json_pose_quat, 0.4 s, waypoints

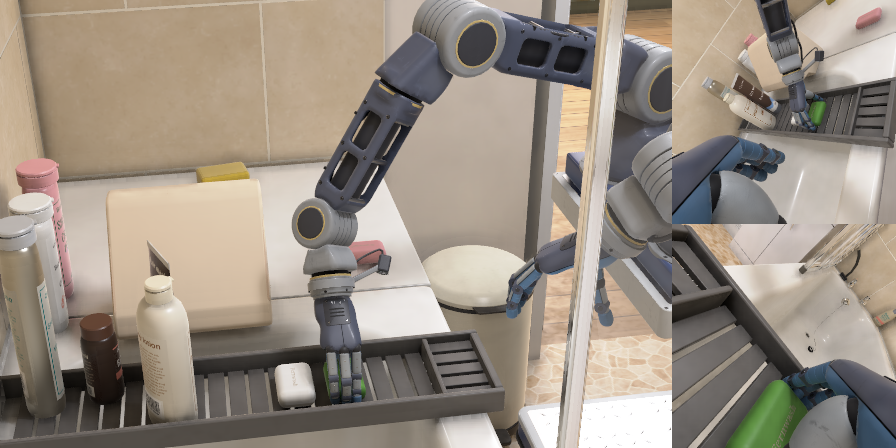R 707 129 29, 0 0 -100, 0 100 0, 81, tips 13 -9 104, 17 87 105, 3 83 105, -11 83 103. L 489 342 248, 0 0 -100, -87 50 0, 81, tips 13 10 103, 18 -89 104, 3 -89 105, -11 -90 102. Camera 869 1282 869, -12 -88 -46, -99 14 -2
{"right": {"position": [0.707, 0.129, 0.029], "rotation": [0.000, -0.001, 1.000, 0.000], "gripper": 0.081, "thumb": [0.013, -0.009, 0.104], "index": [0.017, 0.087, 0.105], "middle": [0.003, 0.083, 0.105], "ring": [-0.011, 0.083, 0.103]}, "left": {"position": [0.489, 0.342, 0.248], "rotation": [0.001, -0.499, 0.866, 0.000], "gripper": 0.081, "thumb": [0.013, 0.010, 0.103], "index": [0.018, -0.089, 0.104], "middle": [0.003, -0.089, 0.105], "ring": [-0.011, -0.090, 0.102]}}

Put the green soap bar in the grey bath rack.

{"right": {"rotation": [-0.001, 0.007, 1.000, -0.001], "thumb": [0.012, -0.013, 0.102], "index": [0.017, 0.089, 0.104], "middle": [0.003, 0.088, 0.105], "ring": [-0.011, 0.087, 0.103]}, "left": {"position": [0.489, 0.343, 0.249], "rotation": [0.001, -0.503, 0.864, 0.001]}}
